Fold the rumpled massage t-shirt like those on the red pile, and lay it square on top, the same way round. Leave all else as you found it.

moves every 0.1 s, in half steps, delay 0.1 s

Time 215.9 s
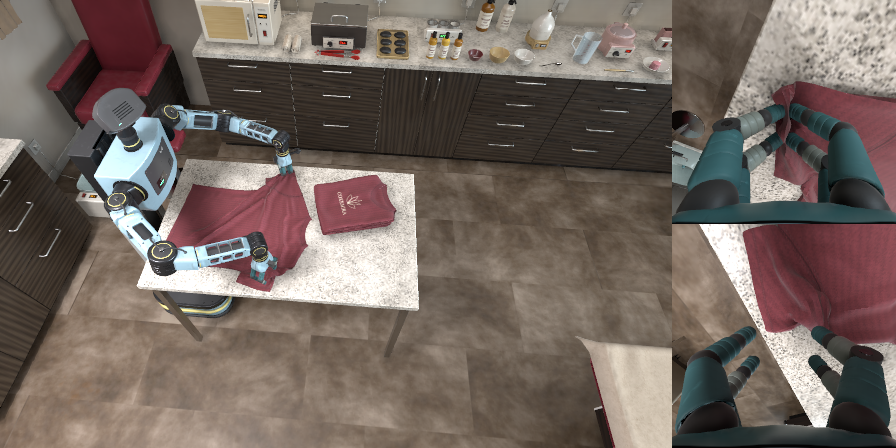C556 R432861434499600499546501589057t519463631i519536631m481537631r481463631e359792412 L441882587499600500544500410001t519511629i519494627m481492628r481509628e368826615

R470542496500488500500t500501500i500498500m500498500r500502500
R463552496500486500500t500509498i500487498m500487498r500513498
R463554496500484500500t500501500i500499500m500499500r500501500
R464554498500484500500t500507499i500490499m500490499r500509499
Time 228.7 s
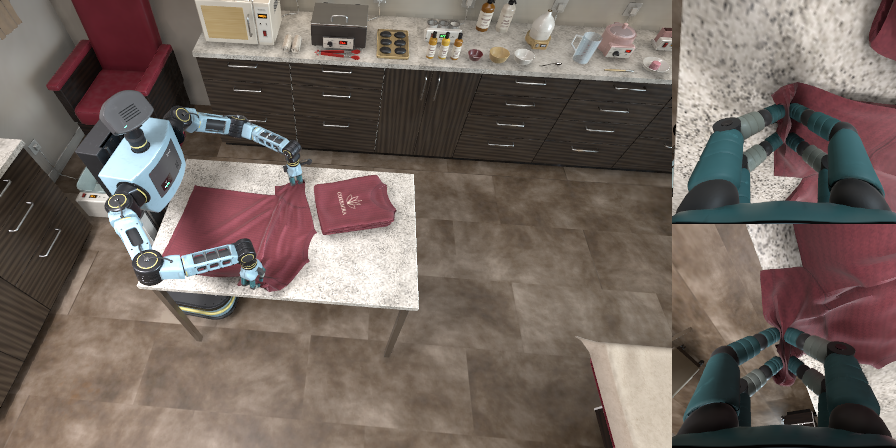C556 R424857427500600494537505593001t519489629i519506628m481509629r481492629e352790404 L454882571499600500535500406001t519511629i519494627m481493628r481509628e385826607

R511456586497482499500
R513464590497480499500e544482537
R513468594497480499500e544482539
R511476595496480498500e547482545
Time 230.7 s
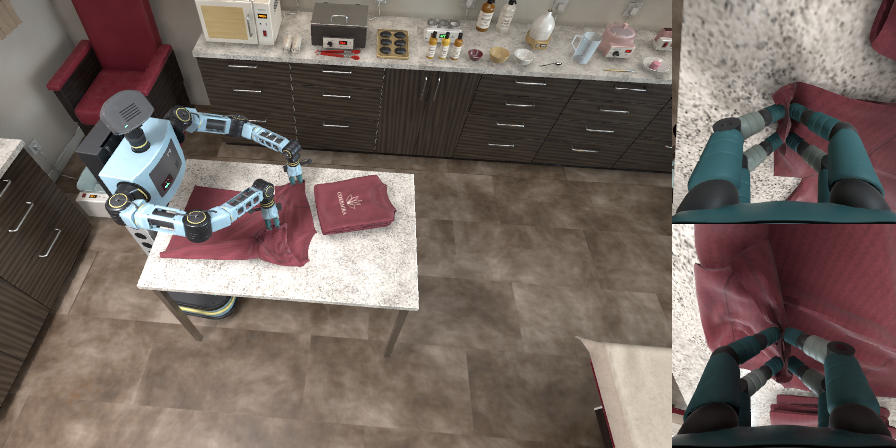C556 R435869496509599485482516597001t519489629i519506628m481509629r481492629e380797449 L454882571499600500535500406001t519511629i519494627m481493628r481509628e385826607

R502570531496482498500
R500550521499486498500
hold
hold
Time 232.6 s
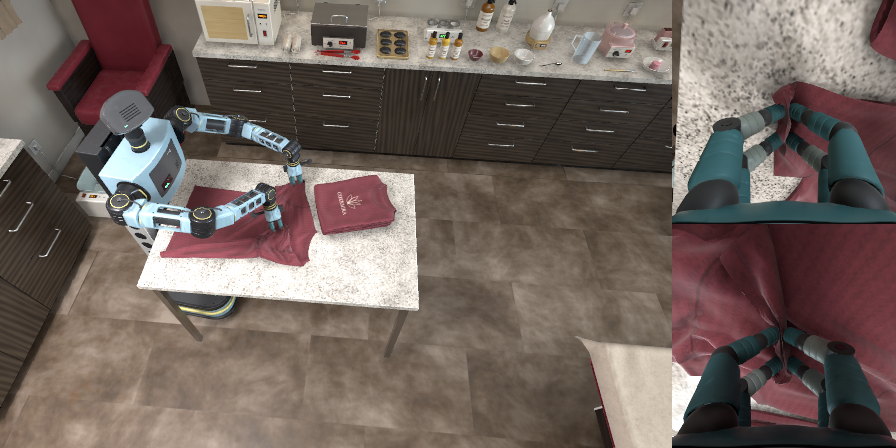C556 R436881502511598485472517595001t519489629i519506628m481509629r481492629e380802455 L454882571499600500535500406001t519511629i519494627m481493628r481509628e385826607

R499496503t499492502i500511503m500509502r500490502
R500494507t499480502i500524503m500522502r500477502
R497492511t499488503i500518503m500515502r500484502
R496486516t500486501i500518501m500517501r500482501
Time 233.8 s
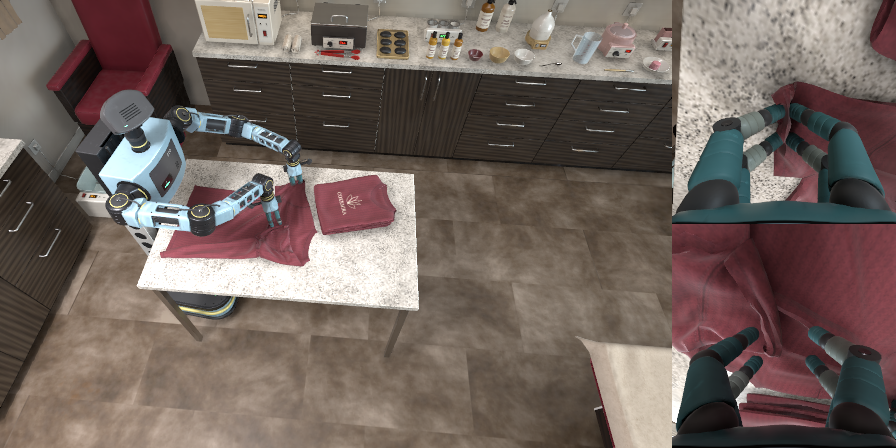C556 R433868506510599491476511597053t518466631i519534631m481534631r481466631e380796449 L454882571499600500535500406001t519511629i519494627m481493628r481509628e385826607

R467426455518512503500r500497500
R460436442512506505500
R455446431506500506500e471472418
R450460422501496506500e465474421 Le502496496
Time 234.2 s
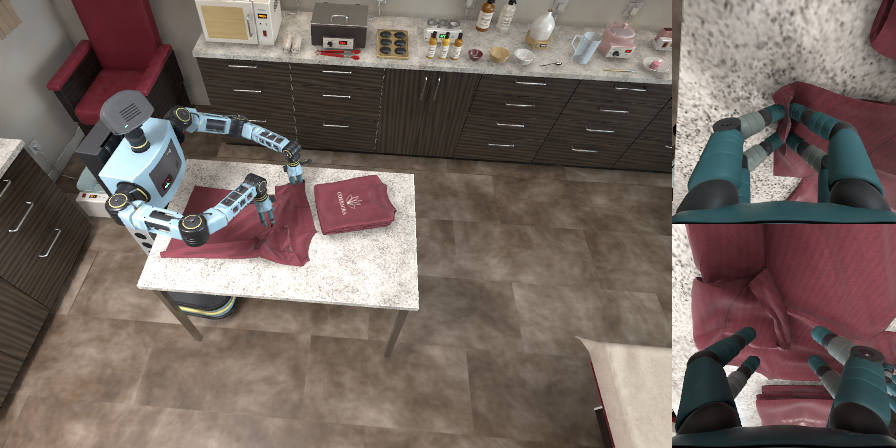C556 R427856499509600499481502598057t518463631i519537631m481537631r481463631e376791435 L454882571499600500535500406001t519511629i519494627m481493628r481509628e385826607

R447468417500494504500
R444472415499492505500
R445472414499492505500
R445472414499492505500
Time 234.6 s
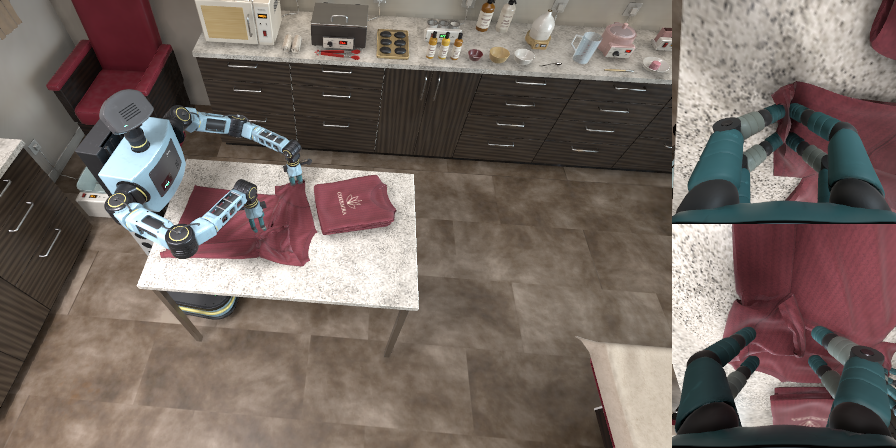C556 R420851487507600500478501598057t518463631i519537631m481537631r481463631e371788424 L454882571499600500535500406001t519511629i519494627m481493628r481509628e385825607

R447474413499492505500
R446474411499492505500
R444476412497494506500
R445474414497494506500
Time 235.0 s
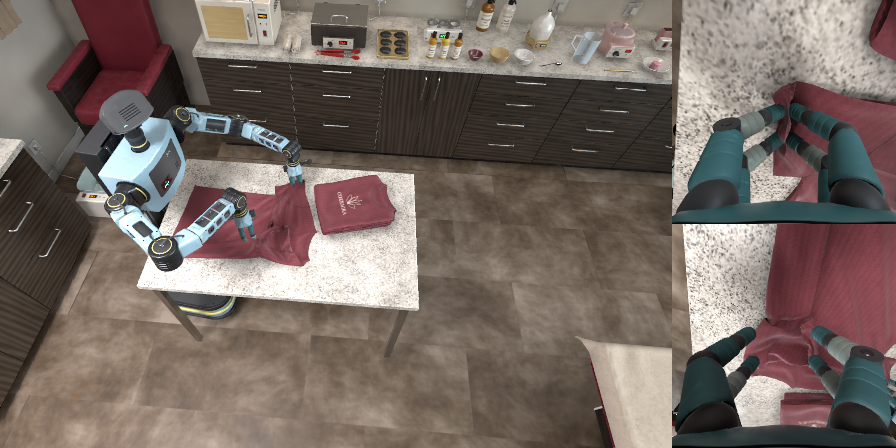C556 R411847473505600500474501597057t518463631i519537631m481537631r481463631e361786412 L454882571499600500535500406001t519511629i519494627m481493628r481509628e385825607

R445474414499492505500
R445474414499492505500
R445476414499492505500
R445474414499492505500
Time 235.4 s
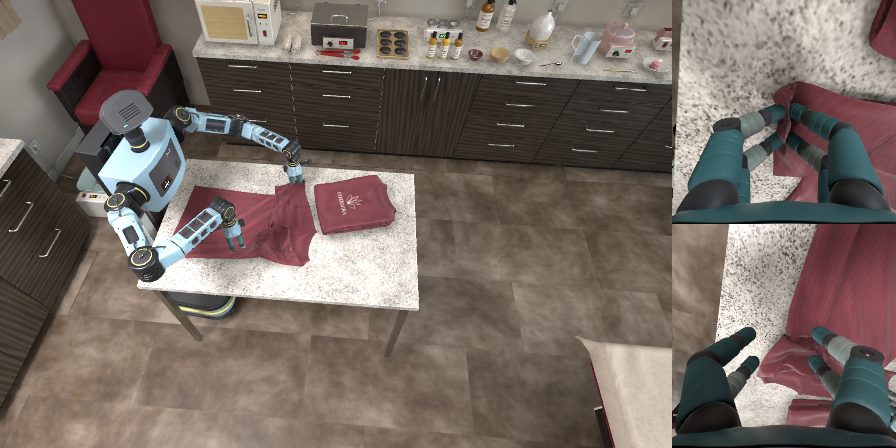C556 R403842458503600499470501595057t518463631i519537631m481537631r481463631e348785402 L454882571499600500535500406000t519511629i519494627m481493628r481509628e385825607

R448474419499492505500
R461480441
R477488469498498504500
R491496489
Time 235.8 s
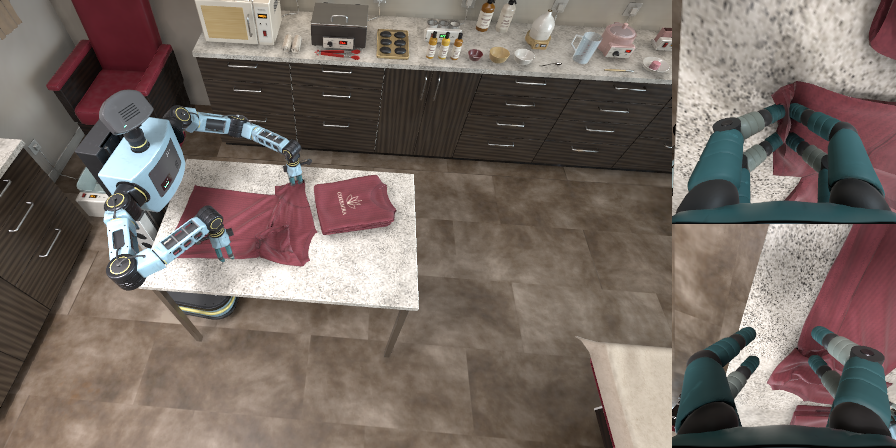C556 R394838445501600499466501594057t518463631i519537631m481537631r481463631e334786395 L454882571499600500535500406000t519511629i519494627m481493628r481509628e385825607

hold
hold
hold
hold
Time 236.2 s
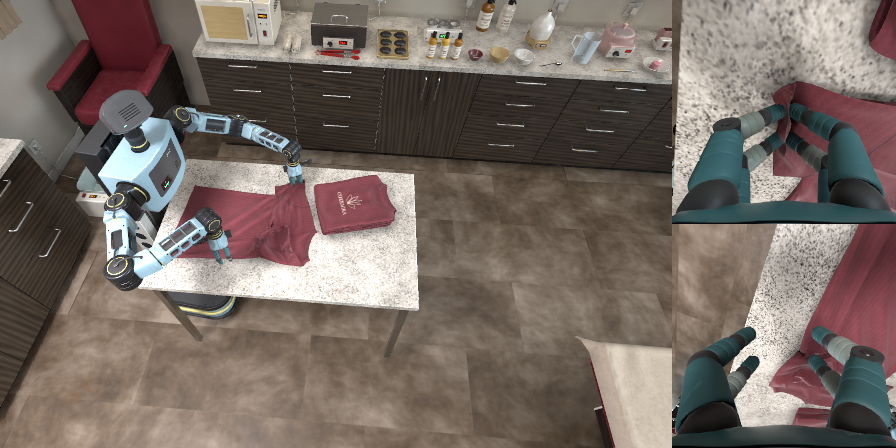C556 R393838444500600498466501594057t518463631i519537631m481537631r481463631e334785395 L454882571499600500535500406000t519511629i519494627m481493628r481509628e385825607

hold
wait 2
R518510515500488500500t500498500i500502500m500502500r500498500
R538522529500476500500t500497500i500503500m500503500r500497500e548496519
R553532539500466500500i500503500m500503500
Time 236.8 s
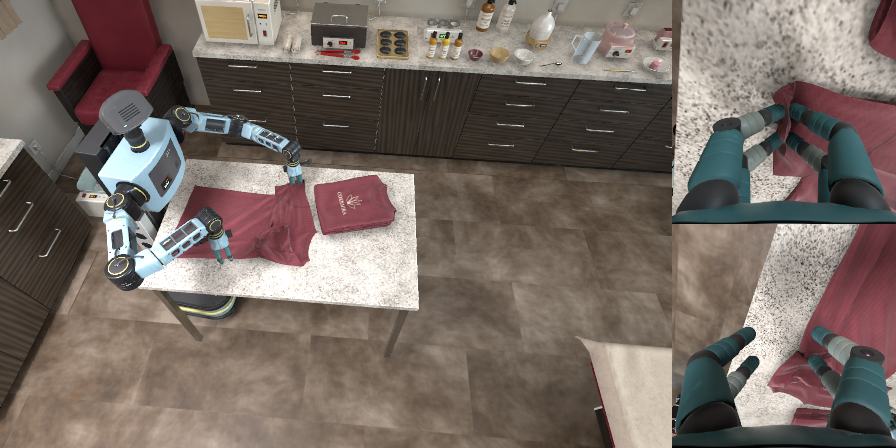C556 R396840446499600498461501592060t518462631i519538631m481538631r481462631e338785397 L454882571499600500535500406000t519511629i519494627m481493628r481509628e385825607

R558536540500464500500t500497500i500504500m500504500r500497500
R556538541499462498500
R556538541501462497500t500497500i500504500m500504500r500497500
R555538542501462497500
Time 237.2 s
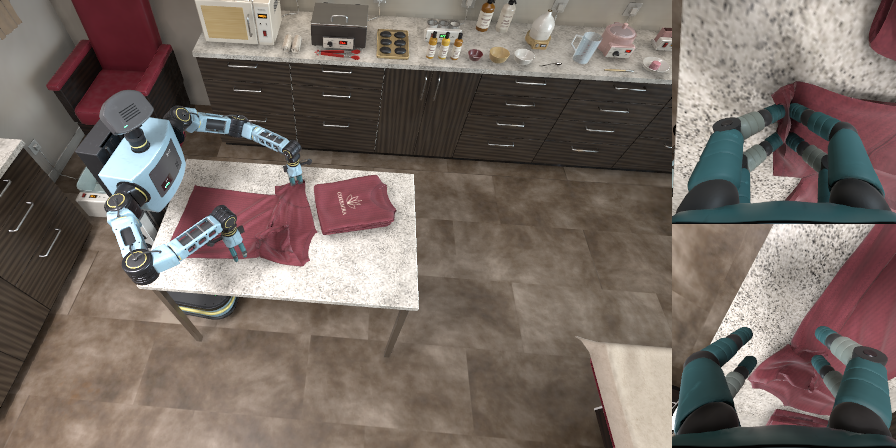C556 R406846452499600498442501581066t518459631i519541631m481541631r481459631e349786402 L454882571499600500535500406000t519511629i519494627m481493628r481509628e385826607

R553538543501462497500t500497500i500503500m500503500r500496500
R554536545501462497500
R556536544501462497500t500497500i500503500m500503500r500496500
R556536544501464497500
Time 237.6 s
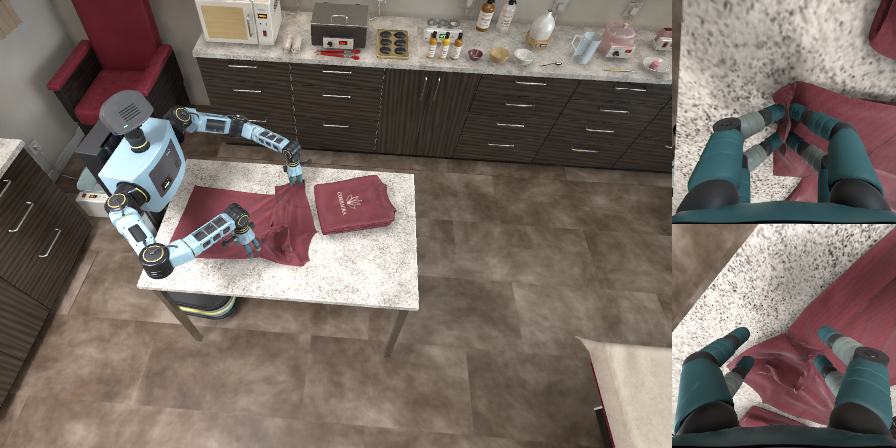C556 R414852459500600498427501569071t518456631i519543631m481544631r481456631e356788407 L454882571499600500535500406000t519511629i519494627m481493628r481509628e385826607

R556536544501464497500t500497500i500503500m500503500r500497500
R556536544501462497500
R555536542501462497500t500497500i500503500m500503500r500497500
R551536540501462497500i500503500m500503500
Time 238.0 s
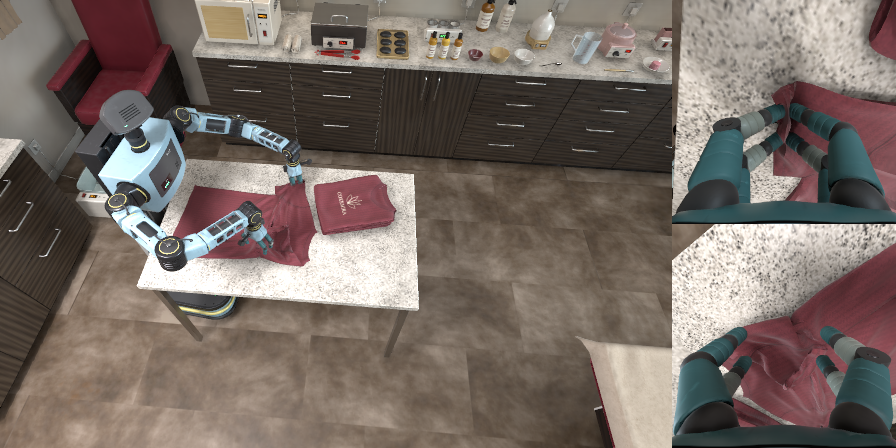C556 R424858466500600499414501552077t518453631i519546631m481546631r481454631e365791416 L454882571499600500535500406000t519511629i519494627m481493628r481509628e385826607

R546538536499464498500t500497500i500503500m500503500r500497500
R540542532499468498500
R532544528501474497500t500498500i500502500m500502500r500498500
R525546523501478497500i500502500m500502500
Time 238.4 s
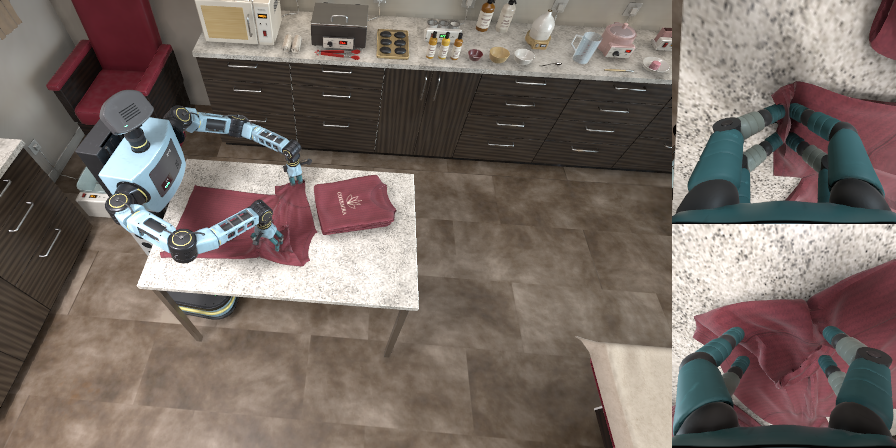C556 R433866473500600498405500532083t518450631i519549631m481549631r481451631e372796427 L454882571499600500535500406000t519511629i519494627m481493628r481509628e385826607

R520546518501480497500t500498500i500503500m500503500r500498500
R515546514501480497500i500502500r500498500
R513544511501480497500
R509542508
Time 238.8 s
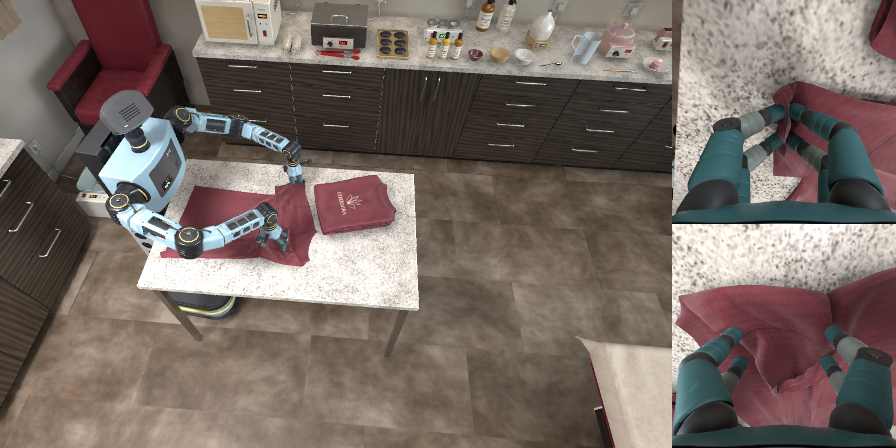C556 R436873476501600499402501520086t518449631i519551631m481551631r481449631e375800433 L454882571499600500535500406000t519511629i519494627m481493628r481509628e385826607

R506540506
R501538502
R497534499
R496524498
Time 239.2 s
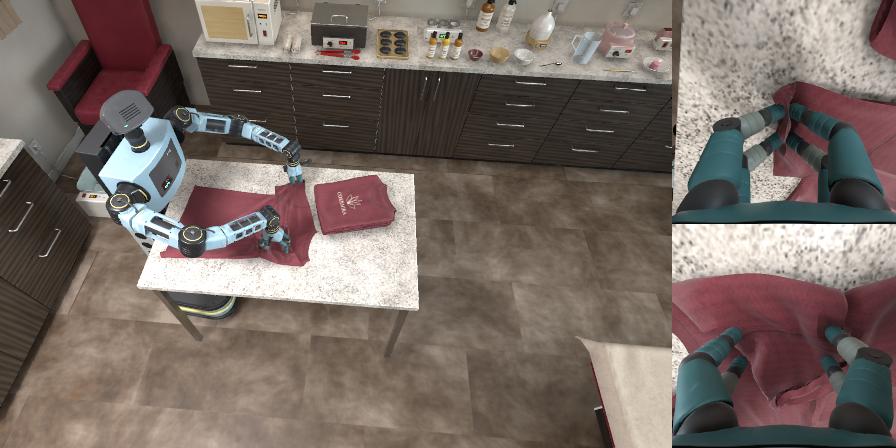C556 R437880476501600499402501518086t518449631i519551631m481552631r481449631e375803435 L454882571499600500535500406001t519511629i519494627m481493628r481509628e385826607

hold
hold
hold
hold
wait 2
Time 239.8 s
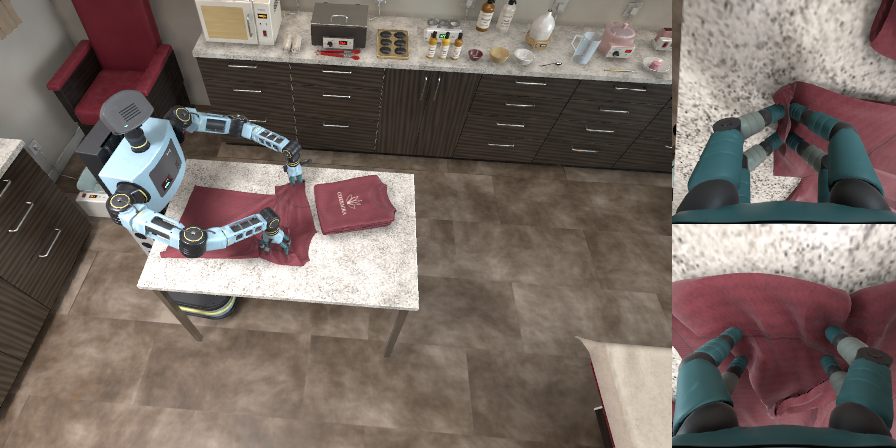C556 R437882476501600499402502518087t518449631i519552631m481552630r481449631e375804435 L454882571499600500535500406001t519511629i519494627m481493628r481509628e385826607

Ri500501500
Rm500500499
hold
hold
R497500499
hold
Rm500500501
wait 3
R497500495
R497500490
R495500484
R494500482
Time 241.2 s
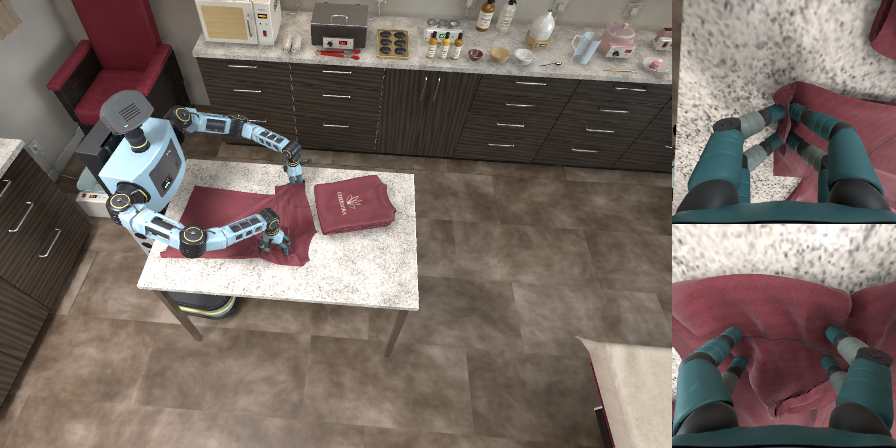C556 R437882476501600499402502518087t518449631i519552631m481552631r481449631e375804435 L454882571499600500535500406001t519511629i519494627m481493628r481509628e385826607

R496498481
R495498484i500500499m500499499
R495500484
R494500482
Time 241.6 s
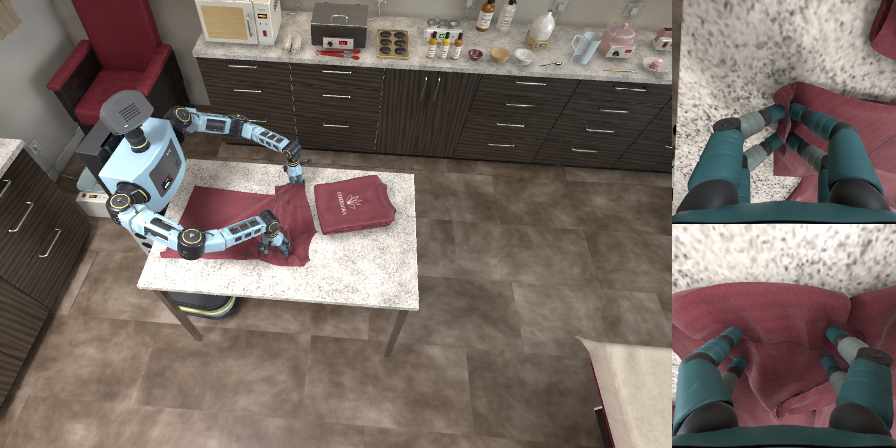C556 R436882473501600499402502518087t518449631i519552631m481552631r481449631e374804433 L454882571499600500535500406001t519511629i519494627m481493628r481509628e385826607

R494500482i500499500
R494500482m500501500
R495500484
R495500484m500501501
